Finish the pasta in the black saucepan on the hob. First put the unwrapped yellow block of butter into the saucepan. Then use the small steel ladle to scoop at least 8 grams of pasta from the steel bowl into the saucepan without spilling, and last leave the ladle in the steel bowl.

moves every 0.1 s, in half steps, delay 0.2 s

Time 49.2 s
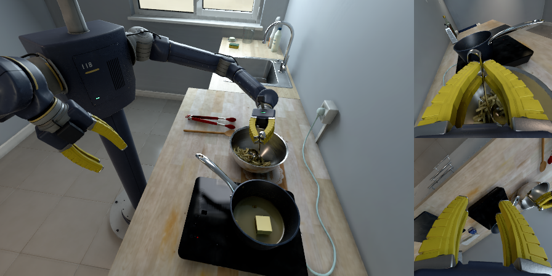C544 R440597334537591517567461563057e351568276 L555625380470515406407519533002e530610511

L502452502498500502500
L508448503498500504500
L514442505
L519436506500500502500
L521432506498500502500
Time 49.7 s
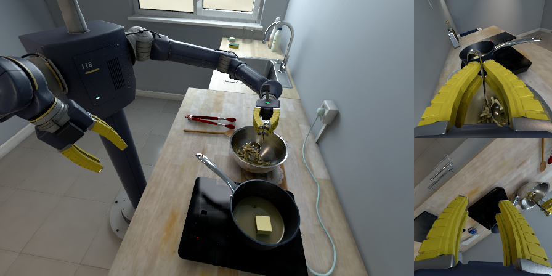C544 R441597334537591517567461563057e351568276 L556612381469512406407516532002e531605511

L521432506
L519434506498500502500
L517446507e506466498
L510462505500500502500
L506480501
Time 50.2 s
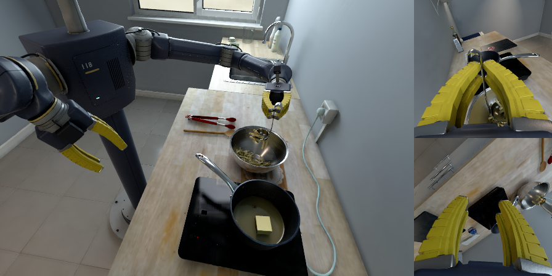C544 R440597334537591517567461563057e351568276 L562595383469511406407515532001e533597510

L502494500
hold
hold
hold
hold
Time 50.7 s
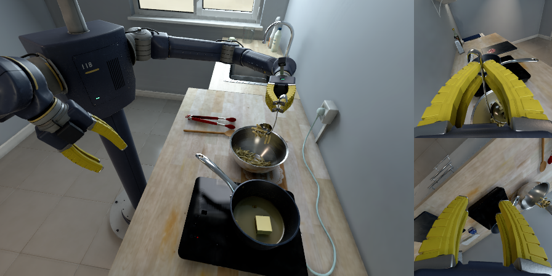C544 R440597334537591517567461563057e351568276 L563589383469511406406514532001e534593510

L499492488
L498484474
L494474458500502500500
L494468448
L493466442
